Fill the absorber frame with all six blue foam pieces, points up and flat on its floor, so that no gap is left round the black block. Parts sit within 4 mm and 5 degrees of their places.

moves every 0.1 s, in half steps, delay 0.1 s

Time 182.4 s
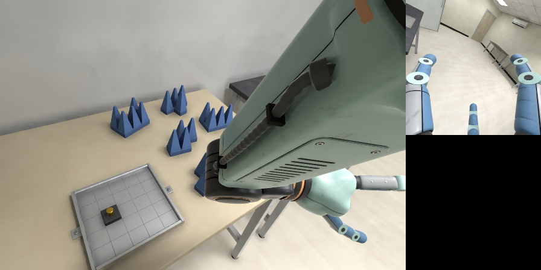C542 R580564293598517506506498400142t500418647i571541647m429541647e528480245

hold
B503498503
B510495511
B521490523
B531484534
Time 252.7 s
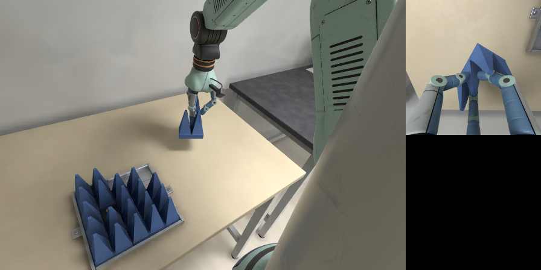C542 R508598385500600499402500478017t500485645i515509646m486509645e540486322

R447500447498428501500
R449500446498428501500
R451500445498428501500
R448500444498428501500
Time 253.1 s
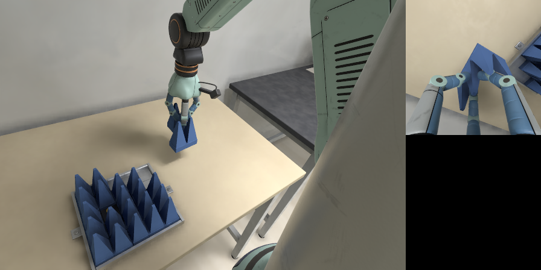C542 R497598372500600499429499429017t500485645i515509646m486509645e537484316

R449498446500428500500
R449500446500428500500t500514493i477489486
R449500446497428499500
R447500447497428499500
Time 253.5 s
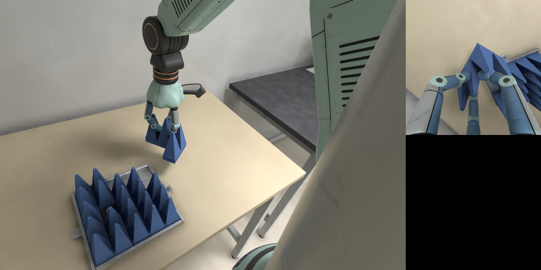C542 R486598360502600499477499403017t500485645i515509646m485509645e533483312

R447500447498428501500
R449500446498430501500
R451500445498432501500
R454500451498440501500
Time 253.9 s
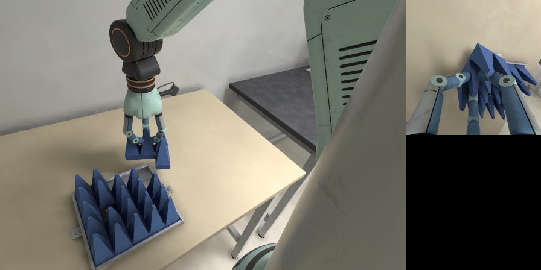C542 R475598348503600499531499405017t500485645i515509646m485509645e529483308

R459504457500452500500
R471516469500468500500
R482528480498480501500t500511494i480492488m519492489
R491530491t500509496i483494491m516494492
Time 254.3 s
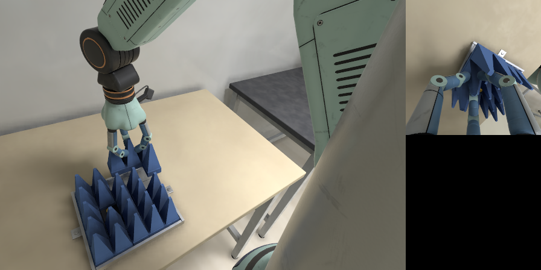C542 R468602341503600500556498417017t500485645i515509646m485509645e524485307

R499524498
R501512502
Rt500509496
R500500500
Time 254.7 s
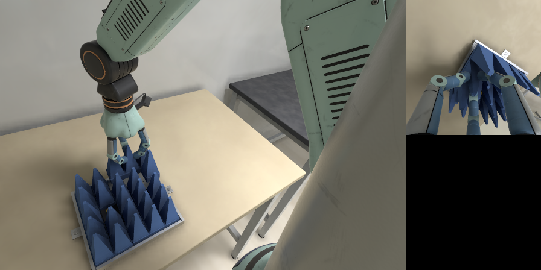C542 R468605341503600500556498417018t500485645i515509646m485509646e523486308

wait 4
R498508501
R497516503497500499500
R497520503
R498520501
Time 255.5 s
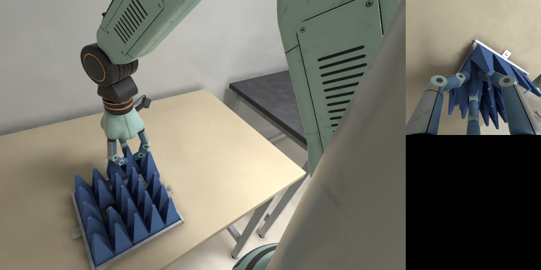C542 R467607341503600498556497417017t500485645i515509646m485509646e521487310

R500518500
R500514500
R498510496
R499506492
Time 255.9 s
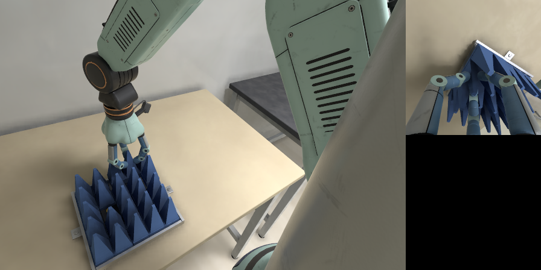C542 R467611341503600498556497417017t500485645i515509646m485509646e519489311

R499508492
R499512498
R501514502
R501514502
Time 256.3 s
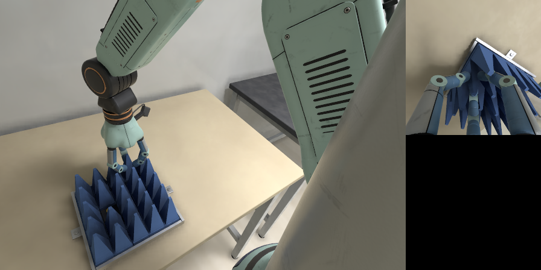C542 R467613340503600498556497417017t500485645i515509646m485509646e518490311

R500512500
R500510500t500508496i482494491m517494491
hold
Rt500509496i481493490m518493490
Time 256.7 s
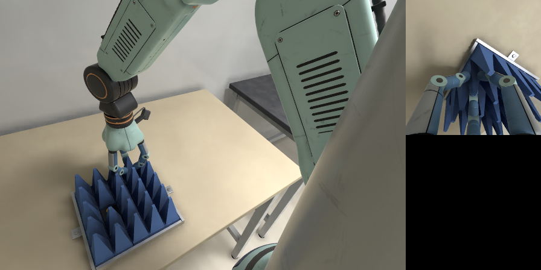C542 R467615340503600498556497417018t500485645i515509646m485509646e517490312

R500504500t500511495i479492489m521492489
Rt500513494i477491487m523491487
Rt500513493i476491486m524491486
hold
Rt500510495i481493490m518493490
Rt500503498i493497497m507497497
Rt500499500i501500500m499500500
Rt500497500i503501500m497502500
Rt500496500i503502500m497502500
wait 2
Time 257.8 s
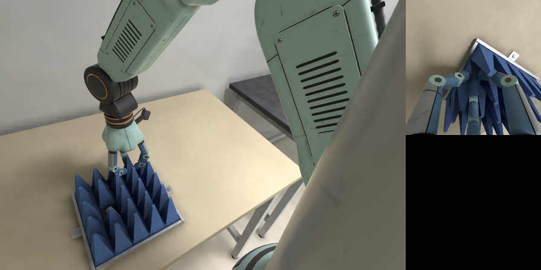C542 R467616340503600498556497417024t500482645i518511646m482511646e517491312

Rt500498500
R500498500t500497501i501500500m499500500
R500488500t500497501
R500474500i501500500m499500501
R500454500t500498501
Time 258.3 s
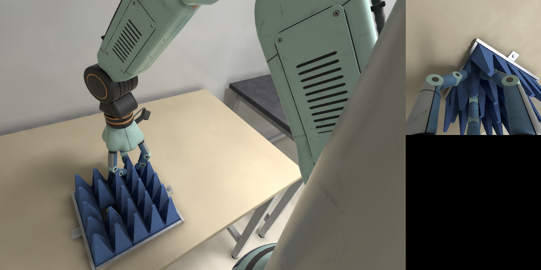C542 R467614340503600498556497417029t500478646i519511646m481511646e518489311

R502434499
R505422496i501500500m499500500
R509418491t500494500i506503500m495503500
R517420484t500482500i516509500m484509500
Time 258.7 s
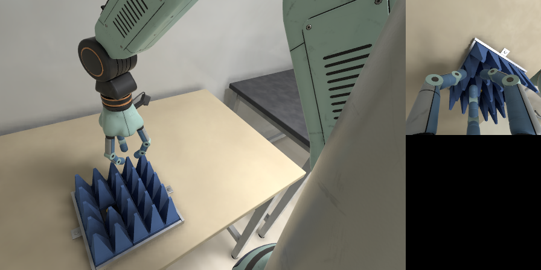C542 R468599340503600499556497417031t500476647i520511646m480512647e527483305

R524426476t500494500i505503500m495503500
R529438472t500489500i511506500m489506500
R531450471t500482500i516510500m483510500
R525466478t500470500i527516500m473516500
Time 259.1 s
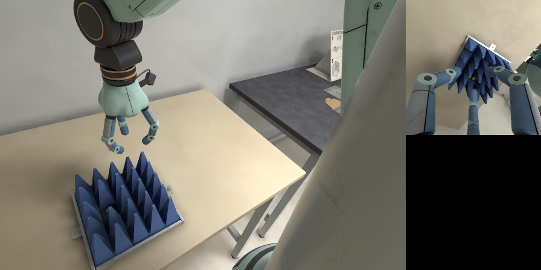C542 R473584334503600499556498417057t500463647i532518647m469518647e538476298

R516480486t500463499i532519500m468519499
R508492494499500498500t500473500i527516500m473516499
R502498499i517510499m483510499
Rt500493500
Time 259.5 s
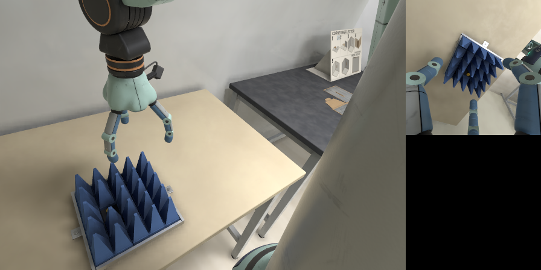C542 R477580332503600499556497417139t500423647i567539647m433539647e541475296

Rt500495499
hold
Rt500499500
hold
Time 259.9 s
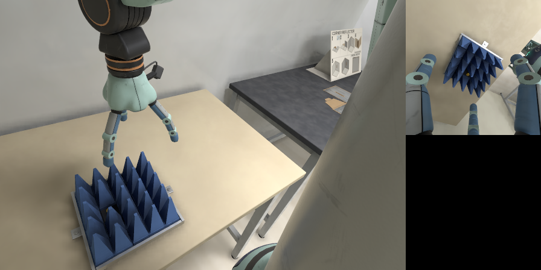C542 R476580332503600498556497417142t500417646i571541647m429541647e541475296

Rt500501500
hold
hold
hold
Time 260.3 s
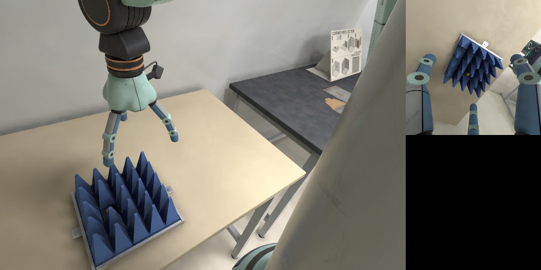C542 R476580332503600498556497417142t500418647i571541647m429541647e540475296

hold
hold
hold
hold
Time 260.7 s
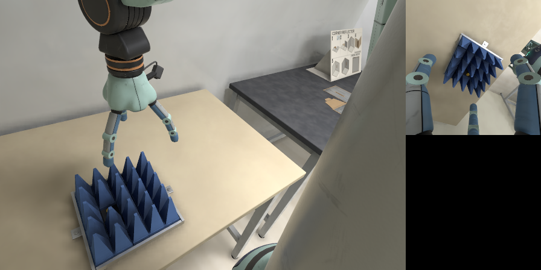C542 R476580332503600498556497417142t500418647i571541647m429541647e540475296

done
